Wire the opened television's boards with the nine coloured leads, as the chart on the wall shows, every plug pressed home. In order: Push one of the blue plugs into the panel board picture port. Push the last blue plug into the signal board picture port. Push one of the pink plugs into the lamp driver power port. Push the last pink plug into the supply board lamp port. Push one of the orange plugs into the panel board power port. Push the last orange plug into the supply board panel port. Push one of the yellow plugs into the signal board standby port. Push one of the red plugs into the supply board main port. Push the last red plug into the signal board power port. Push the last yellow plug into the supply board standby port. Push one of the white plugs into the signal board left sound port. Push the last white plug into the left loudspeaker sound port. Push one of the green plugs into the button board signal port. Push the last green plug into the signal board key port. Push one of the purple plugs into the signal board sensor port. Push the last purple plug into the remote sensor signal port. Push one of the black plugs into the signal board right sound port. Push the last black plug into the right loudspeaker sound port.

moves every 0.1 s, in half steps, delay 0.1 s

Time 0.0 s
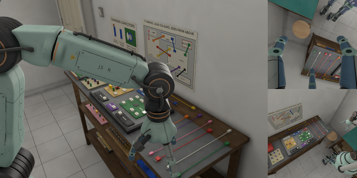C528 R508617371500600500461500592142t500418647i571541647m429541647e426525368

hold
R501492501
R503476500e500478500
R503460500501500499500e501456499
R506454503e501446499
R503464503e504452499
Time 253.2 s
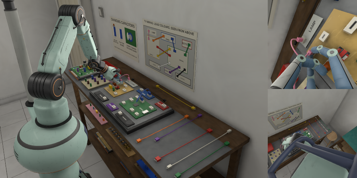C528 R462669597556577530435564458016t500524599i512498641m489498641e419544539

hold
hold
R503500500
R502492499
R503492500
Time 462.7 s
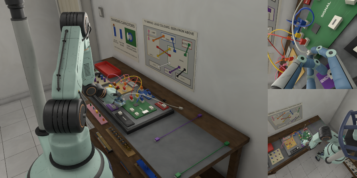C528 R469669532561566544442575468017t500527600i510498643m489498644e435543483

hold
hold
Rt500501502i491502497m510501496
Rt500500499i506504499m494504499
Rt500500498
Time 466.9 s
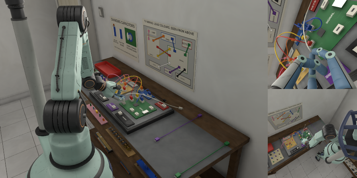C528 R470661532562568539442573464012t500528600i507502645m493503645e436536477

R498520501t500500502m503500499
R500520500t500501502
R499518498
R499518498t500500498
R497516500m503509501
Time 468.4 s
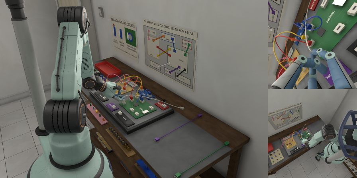C528 R470661533562568539442573464013t500528602i505504646m493505647e436537477

Ri508504501
Ri507504501m493503501
hold
hold
Rt500500501m499501500
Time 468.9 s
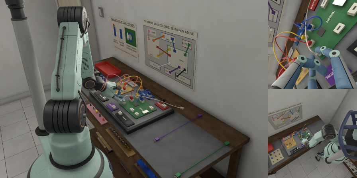C528 R470661533562568539442573464027t500528600i515509646m484509647e436537477

Rt500500502
Rt500500502
Rt500500502
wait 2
R487480492502498499500
R475456483504496499500
R479434478514504505500
R495426479524518510500
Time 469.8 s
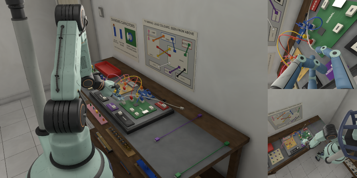C528 R468658532562568540443574464028t500528602i516510647m484510647e434534474

R521442485531536512500
R544466493533548515500
R553484498533554515500
R553494498533554515500
R552500497535554514500
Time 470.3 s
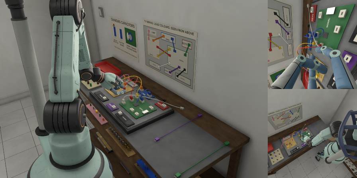C528 R474643528567564537429570508028t500528602i516510647m484510647e436526464

R553500498535556511500
R552502500535554511500
R550504501537554510500
R547506500537554507500
R547506500537554507500
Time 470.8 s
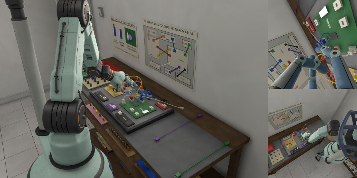C528 R489644527575562522441549564028t500528602i516510647m484510647e441530469

R547506500539554506500
R544508500539554506500
R544508500540552503500
R544506500538550502500
R544508500538552502500
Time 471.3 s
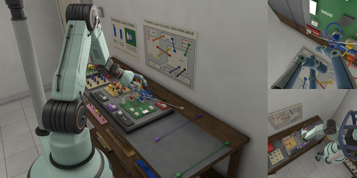C528 R502646526578562505483514597028t500528602i516510647m484510647e447536474

R544508500540554501500
R544508500540552498500
R543506498540552498500
R542508499540552498500
R544510500539552496500
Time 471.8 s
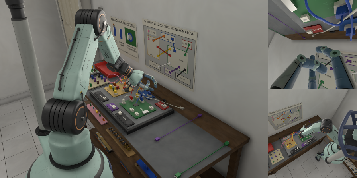C528 R513648526577563491528480594028t500528602i516510647m484510647e454542478

R546510502538552495500
R547506500540552493500
R547506500540552493500
R547508500539552492500
R549508499539554492500
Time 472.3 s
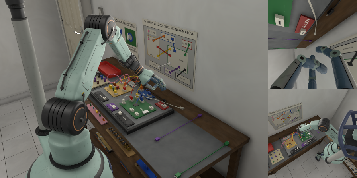C528 R525650526571566477565448555028t500528602i516510647m484510647e461549481

R549506499537552490500
R552506500537552490500
R554512500537552490500
R553518498533548488500
R550526498529544489500
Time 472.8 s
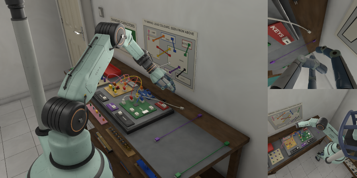C528 R540653525561572467573432489028t500528602i516510647m484510647e471557483

R533534498521534495500
R517538500512520496500
R507526500506510498500
hold
hold
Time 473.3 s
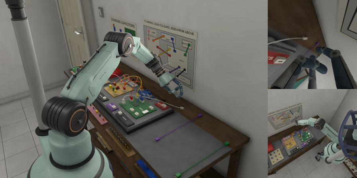C528 R548661525555574463562433458028t500528602i516510647m484510647e477567485

hold
hold
R504520499500494503500
R509542496502490506500
R511556495507484510500
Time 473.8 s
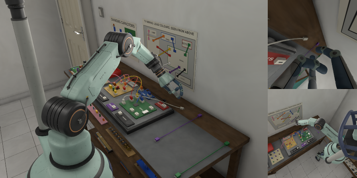C528 R548662525555575464563434459028t500528602i516510647m484510647e477568485

R509560496508482511500
R505554496504486509500
R502546499504492505500
R502532499
R500524497
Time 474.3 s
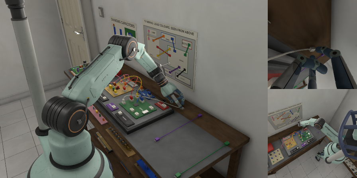C528 R550676524553580473572440465028t500528602i516510647m484510647e481571484

hold
R500502500
hold
hold
Ri494496501m506496501
Ri490494497m510494497
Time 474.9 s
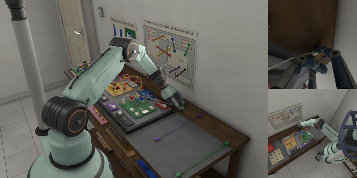C528 R550681524553581474573441465028t500528602i516510647m484510647e482573484

Ri490494496m511494496
Ri487492493m511493494
Ri486492492
Ri486493492
hold
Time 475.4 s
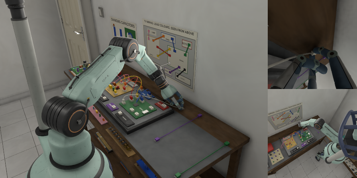C528 R550680524554581474572441465020t500528602i511505646m487506647e482573484

Ri488496493
Rm511496495
Rt500500498
hold
hold
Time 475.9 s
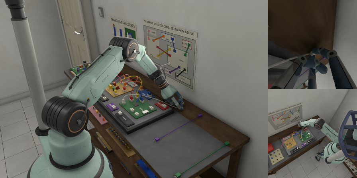C528 R550680524554580474572441465019t500528602i510504645m487506647e482573484

R498500501t500500499
R498498501
hold
R500498500t500500501i489499494
Rt500500502
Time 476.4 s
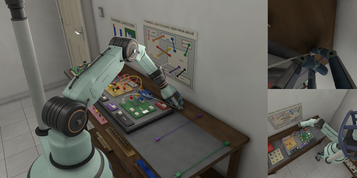C528 R550680524553581474573441465019t500528600i510502644m487505647e481573484

Rm511498495
Ri488497494m510498497
Rt500500498i486495491m515495492
hold
hold
